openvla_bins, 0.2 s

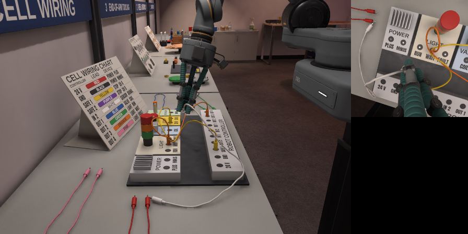R 26 -26 834, -24 96 13, -83 -27 49, 16. Base. Camera 475, -2 -93 -37

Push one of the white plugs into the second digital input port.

150 117 154 110 136 128 16 128 128 128
